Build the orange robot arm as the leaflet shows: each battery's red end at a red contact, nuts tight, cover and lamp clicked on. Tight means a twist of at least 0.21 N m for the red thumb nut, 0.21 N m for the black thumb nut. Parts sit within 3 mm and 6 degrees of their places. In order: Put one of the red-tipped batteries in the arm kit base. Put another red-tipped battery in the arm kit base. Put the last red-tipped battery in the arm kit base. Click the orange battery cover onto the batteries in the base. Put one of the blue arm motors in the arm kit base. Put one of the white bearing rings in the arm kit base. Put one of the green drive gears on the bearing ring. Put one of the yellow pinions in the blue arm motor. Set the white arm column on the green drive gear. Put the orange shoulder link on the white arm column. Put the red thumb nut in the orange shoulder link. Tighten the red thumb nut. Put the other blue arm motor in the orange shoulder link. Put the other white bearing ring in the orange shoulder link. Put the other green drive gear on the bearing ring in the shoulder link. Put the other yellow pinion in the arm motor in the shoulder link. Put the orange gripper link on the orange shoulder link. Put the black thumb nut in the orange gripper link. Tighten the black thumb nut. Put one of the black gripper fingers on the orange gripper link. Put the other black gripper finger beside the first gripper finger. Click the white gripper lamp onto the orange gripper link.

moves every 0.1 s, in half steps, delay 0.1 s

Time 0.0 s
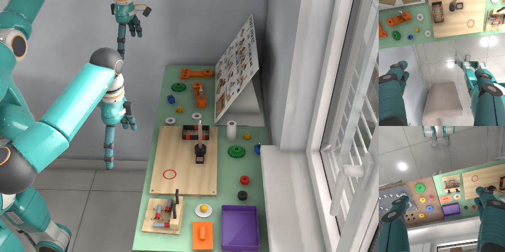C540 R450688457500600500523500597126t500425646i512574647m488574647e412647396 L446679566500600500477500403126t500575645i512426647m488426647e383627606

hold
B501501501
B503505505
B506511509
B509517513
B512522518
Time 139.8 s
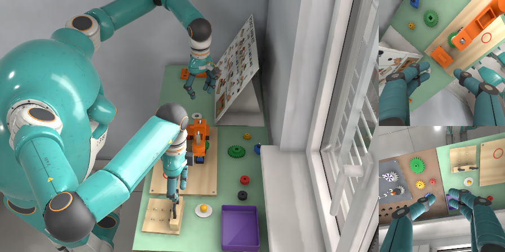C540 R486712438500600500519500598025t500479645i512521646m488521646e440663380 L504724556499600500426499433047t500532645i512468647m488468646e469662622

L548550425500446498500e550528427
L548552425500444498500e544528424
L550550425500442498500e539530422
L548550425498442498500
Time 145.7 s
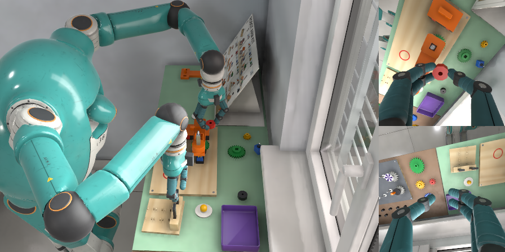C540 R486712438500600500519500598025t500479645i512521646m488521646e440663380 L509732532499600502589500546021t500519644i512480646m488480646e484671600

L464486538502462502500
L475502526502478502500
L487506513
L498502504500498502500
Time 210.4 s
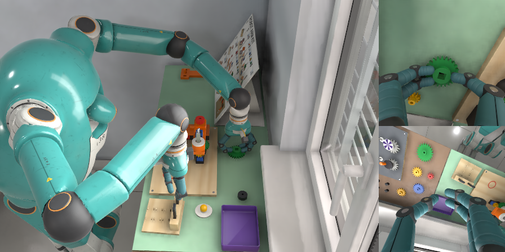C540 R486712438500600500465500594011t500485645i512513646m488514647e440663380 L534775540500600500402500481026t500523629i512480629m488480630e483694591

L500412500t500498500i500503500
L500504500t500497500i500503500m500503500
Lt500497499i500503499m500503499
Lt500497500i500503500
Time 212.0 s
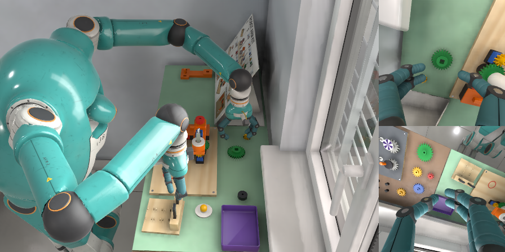C540 R486712438500600500465500594011t500485645i512513646m488514647e440663380 L534757540500600500402500480060t500539638i512462639m488462639e484685595

hold
L500528502500498500500t500499499i500502498m500502498
L498554502t500495494i500510492m500510492
L498558500500498500500t500495493i500510492m500510492
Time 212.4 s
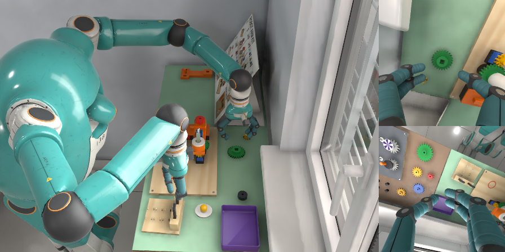C540 R486712438500600500465500594011t500485645i512513646m488514647e440663380 L534759540500600500402500480059t500539637i512462638m488462638e484686595

L500542500t500492494i500503495m500503495
L498524498t500494497i500502498m500501498
Lt500500499m500501500
Lt500502500i500502500
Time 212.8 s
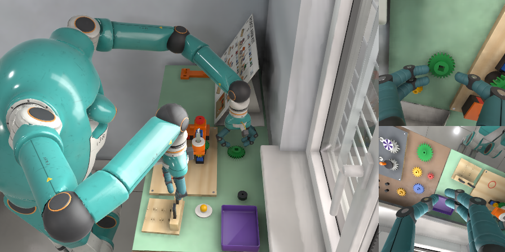C540 R486712438500600500465500594011t500485645i512513646m488514647e440663380 L533769540500600500402500479043t500530630i512470631m488470631e484691593

Lt500501500m500502500
Lt500498500i500501500
Lt500497500
hold
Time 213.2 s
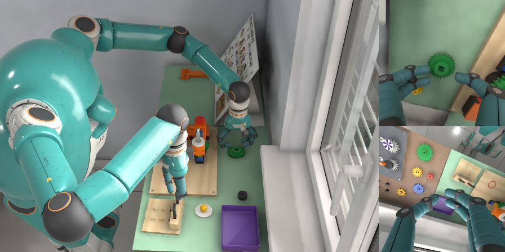C540 R486712438500600500465500594011t500485645i512513646m488514647e440663380 L534769540500600500402500479041t500531629i512472631m488472631e484691593

hold
L500512500500498500500t500499500
L500526500
L500530500
L500524500
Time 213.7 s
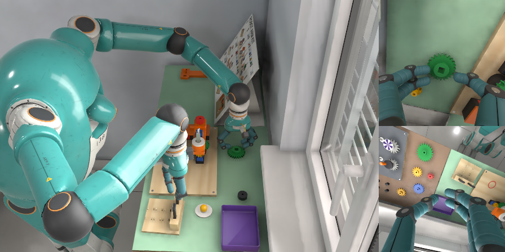C540 R486712438500600500465500594011t500485645i512513646m488514647e440663380 L534771540500600500402500478039t500529630i512472631m488472631e484693592

L500518500
L500512498
L500508498
L500506500
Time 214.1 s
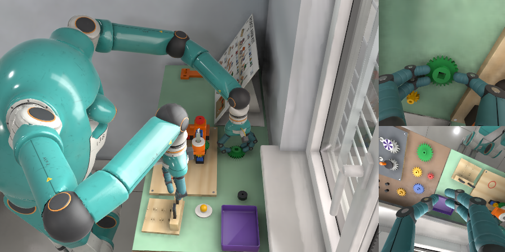C540 R486712438500600500465500594011t500485645i512513646m488514647e440663380 L534775540500600500402500478039t500529629i512472631m488472631e483695591

hold
hold
Lt500496500i500504500m500504500
Lt500495500i500505500m500505500
L498502500
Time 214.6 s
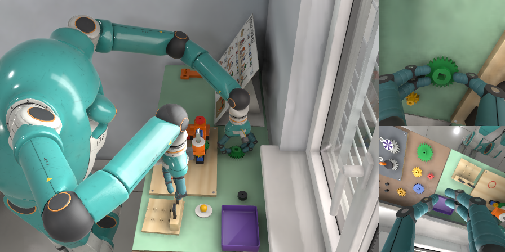C540 R486712438500600500465500594011t500485645i512513646m488514647e440663380 L534776540500600500402500478035t500527629i512474630m488475630e483695591

Lt500497500i500505500m500505500
Li500505500m500504500
Lt500498500m500504500
Lt500502500i500499500m500500501
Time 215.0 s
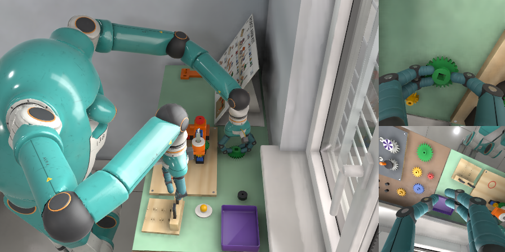C540 R486712438500600500465500594011t500485645i512513646m488514647e440663380 L534776540500600500402500478026t500523629i512480630m488480630e483695591

Lt500500499i500500499m500501500
Lt500498499i500502499m500502499
Lt500496498i500504498m500503498
Lt500498499i500502499m500502499
Lt500497500i500503500m500503500
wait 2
Lt500496499i500504499m500503499
Lt500496498m500504498
L500498500t500495498
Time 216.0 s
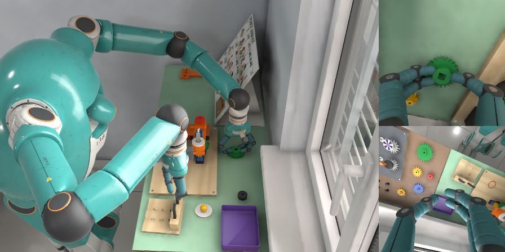C540 R486712438500600500465500594011t500485645i512513646m488514647e440663380 L534776540500600500402500478025t500523629i512481630m488481630e483695591

L500482500
L502462500i500504498m500504499
L502434498
L500414498
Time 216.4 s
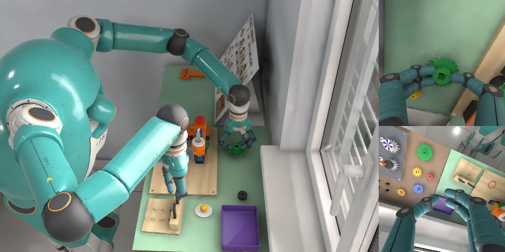C540 R486712438500600500465500594011t500485645i512513646m488514647e440663380 L534770540500600500402500478024t500522629i512481630m488481630e484693592

L502398496
L500390496
L494388495
L485392490
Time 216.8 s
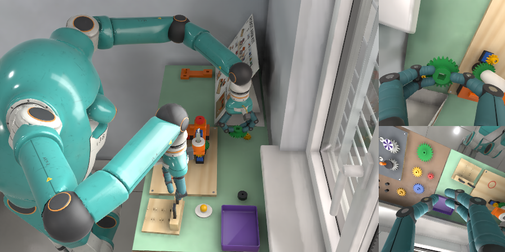C540 R486712438500600500465500594011t500485645i512513646m488514647e440663380 L534747539501600500402500478024t500522629i512481630m488481631e485682595

L467406474
L450420456500502502500
L436440441
L427452434
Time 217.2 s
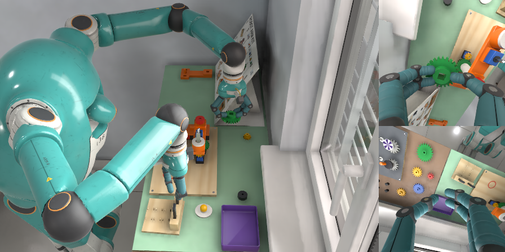C540 R486712438500600500465500594011t500485645i512513646m488514647e440663380 L525728532500600500402500479024t500522629i512481630m488481631e485672596

L421460433
L420460435
L428466440
L441478447
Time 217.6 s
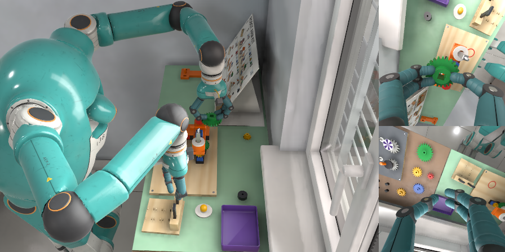C540 R486712438500600500465500594011t500485645i512513646m488514647e440663380 L509719518500600500402500479024t500522629i512481630m488481631e487668590

L458496463
L472506477
L485508488
hold
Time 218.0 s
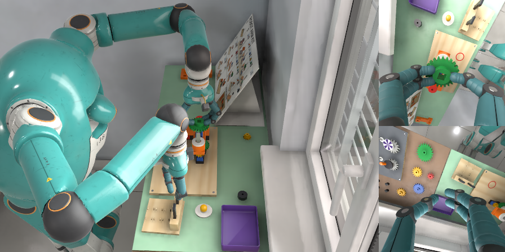C540 R486712438500600500465500594011t500485645i512513646m488514647e440663380 L500718511500600500402500479024t500522629i512481630m488481631e488667584

hold
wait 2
L502506502500502498500
L500514504500502496500
L500524502
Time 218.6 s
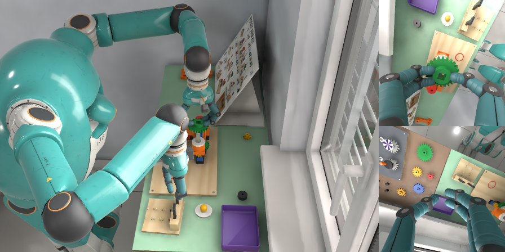C540 R486712438500600500465500594011t500485645i512513646m488514647e440663380 L500719510500600500402500479024t500522629i512481630m488481631e489667584

L500528500
L500524500
L500520500
L500518500
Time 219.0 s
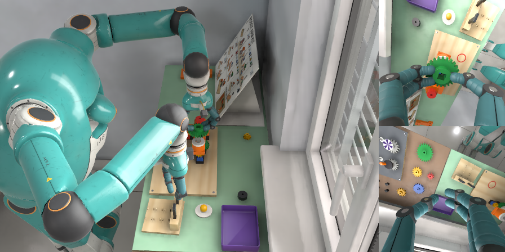C540 R486712438500600500465500594011t500485645i512513646m488514647e440663380 L500724511501600500402501480024t500522629i512481630m488481631e489670585

L500522500
L500528500
L500532500
L500528500
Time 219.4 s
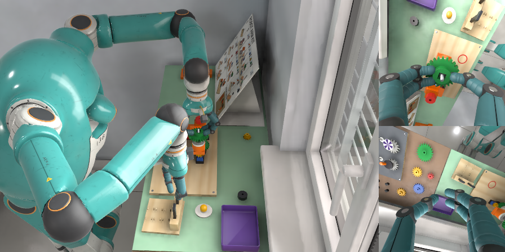C540 R486712438500600500465500594011t500485645i512513646m488514647e440663380 L500729511501600500402501480024t500522629i512481630m488481631e488673585

L500520500
L500510500
hold
L500500500i500505497
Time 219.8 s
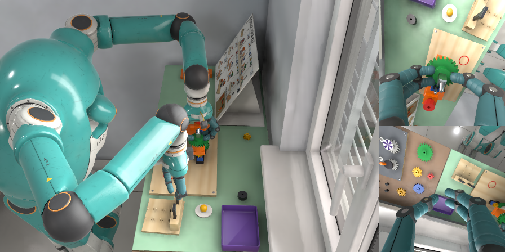C540 R486712438500600500465500594011t500485645i512513646m488514647e440663380 L500734511501600500402501480024t500522629i512481630m488481631e488675585

hold
hold
Lt500498499i500503499m500502499
Lt500499500i500500501m500500501
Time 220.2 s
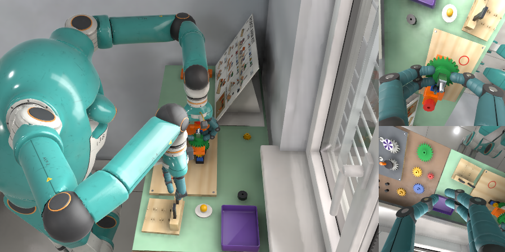C540 R486712438500600500465500594011t500485645i512513646m488514647e440663380 L500734511501600500402501480024t500522629i512481630m488481631e488675585

Lt500502500i500498500m500498500
Lt500503500i500497500m500497500
Lt500504500i500496499m500496499
Lt500505500i500494500m500494500
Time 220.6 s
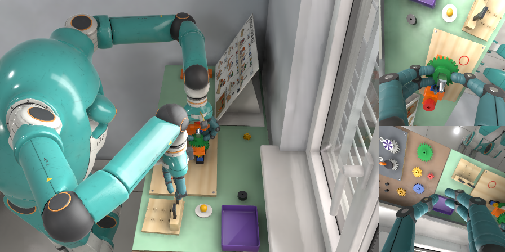C540 R486712438500600500465500594011t500485645i512513646m488514647e440663380 L500734511501600500402501480028t500524629i512479631m488479631e488675585

Lt500503500
Lm500496500
hold
hold
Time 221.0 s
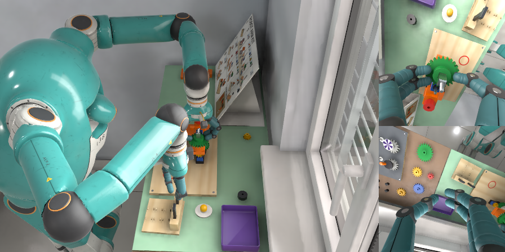C540 R486712438500600500465500594011t500485645i512513646m488514647e440663380 L500734511501600500402501480038t500529629i512474630m488474631e488675585

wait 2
L500484500
L500454498
L509432507502498500500
L522430524502494500500
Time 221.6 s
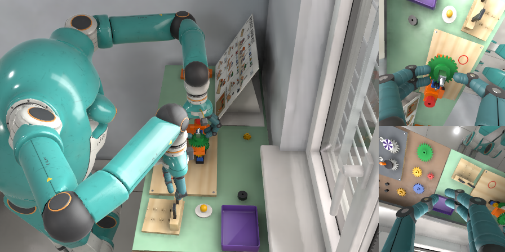C540 R486712438500600500465500594011t500485645i512513646m488514647e440663380 L500729511501600500402501480038t500529629i512473630m488473631e489673585

L536462540500488500500
L549516553500484500500
L554554560500482500500
L554566560500480500500
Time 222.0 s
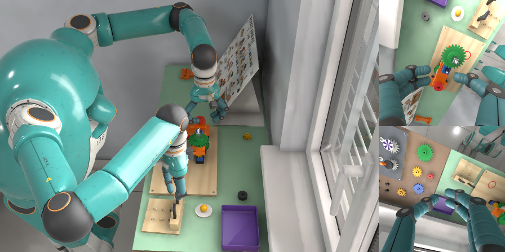C540 R486712438500600500465500594011t500485645i512513646m488514647e440663380 L507722519501600501404502472038t500529629i512473630m488473631e487669590

L554568560500476500500
L554568558500476500500
L554566558500476500500
L554568558500476500500
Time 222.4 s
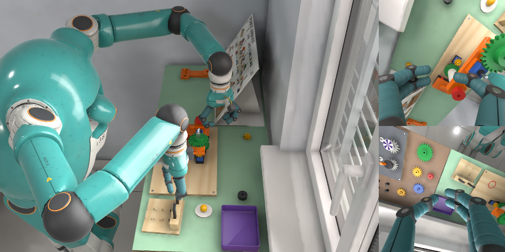C540 R486712438500600500465500594011t500485645i512513646m488514647e440663379 L519736532501600501410501457038t500529629i512473630m488473631e485676598

L554568558500476500500
L556570560500476500500
L556568558500478498500
L554566556500480498500
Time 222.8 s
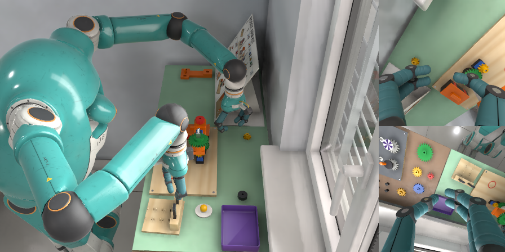C540 R486712438500600500465500594011t500485645i512513646m488514647e440663380 L531751545499600501419500441038t500529629i512473630m488473631e483683600

L549562549500482500500
L544556543500486500500
L535542534500490498500
L525532527
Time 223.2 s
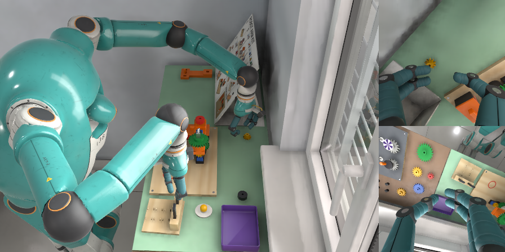C540 R486712438500600500465500594011t500485645i512513646m488514647e440663380 L541765556499600500428500431038t500529629i512473630m488473631e483690598

L514520516500498498500
L507508507
hold
hold
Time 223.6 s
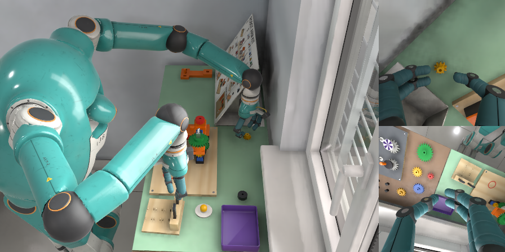C540 R486712438500600500465500594011t500485645i512513646m488514647e440663380 L545770560500600500430500429038t500529629i512473630m488473631e483692596

L500500500
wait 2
L500512500t500497500i500501500m500501500
L500522500500498500500t500494499i500503499m500503499
L500526500t500497500i500501500m500501500
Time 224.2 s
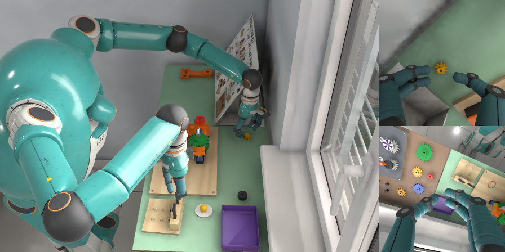C540 R486712438500600500465500594011t500485645i512513646m488514647e440663380 L545770560500600500430500429038t500528629i512473630m488473631e483692595

L500520500t500496499i500503499m500503499
L500516502t500494497i500505498m500505498
L500510502t500493497i500506498m500506498
L500508500t500504501i500499501m500499501
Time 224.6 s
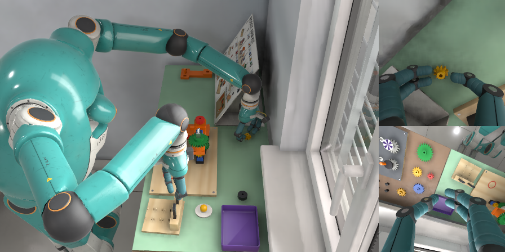C540 R486712438500600500465500594011t500485645i512513646m488514647e440663380 L545775560500600500431500428029t500522628i512477629m488476630e482695594

L500504500t500505503m500498502
L500502500i500497502
Lt500502501
hold
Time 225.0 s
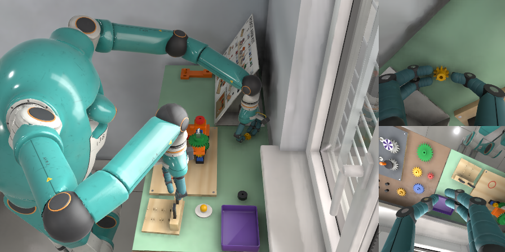C540 R486712438500600500465500594011t500485645i512513646m488514647e440663380 L545776560500600500431500428031t500525629i512476631m488476631e482695594

L500500500
Lt500495500i500504500m500504500
Lt500494500i500505500m500505500
Li500505500m500505500
Lt500497500i500505500m500505500
Lt500498500i500505500m500505500
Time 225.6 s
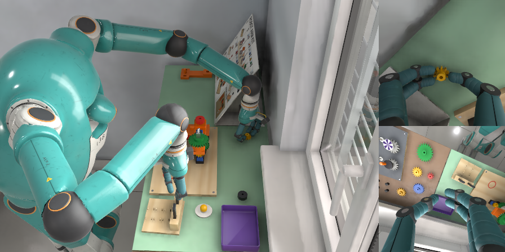C540 R486712438500600500465500594011t500485645i512513646m488514647e440663380 L545776560500600500431500428021t500519629i512481631m488481631e482695594

Lt500498500i500505500m500505500
Lt500497500i500505500m500505500
Lt500500499i500501499m500501499
Lt500498497i500502498m500502498
Lt500497497
